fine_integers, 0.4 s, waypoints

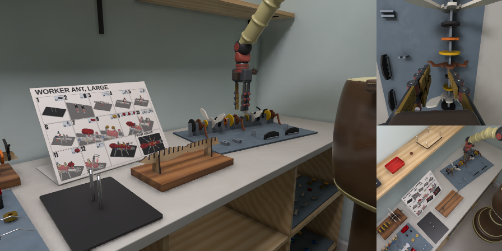R 701 119 130, -1 1 -100, 98 20 -1, 40. Base. Camera -431 849 338, 90 -36 -23, -37 -93 0
70107,11891,13050,-19735,-24288,38,3998,0,0,0

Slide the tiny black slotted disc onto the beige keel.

72737,10115,11866,-20085,-24101,0,4000,1,7,4
